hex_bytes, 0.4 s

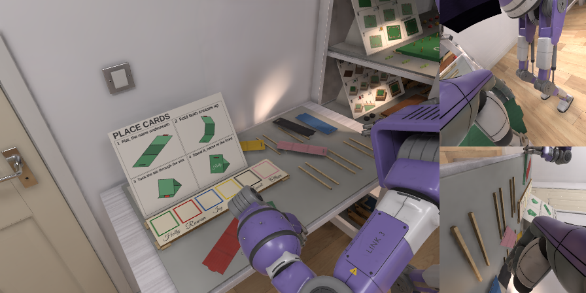R 490 650 922, -44 57 69, -84 0 -53, 0, tips 22 44 81, 18 48 125, 6 44 74, -10 40 66. L 119 717 495, 0 100 0, -97 0 -24, 63, tips 15 -8 124, 21 -85 125, 4 -86 125, -12 -86 121. Base. Camera 1531, -5 58 81, 100 9 0

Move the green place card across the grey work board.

800800800800800800FFF80080080080080080080080080080080080081280173980080080080D80180D8008007F3800800800800800800800800800800
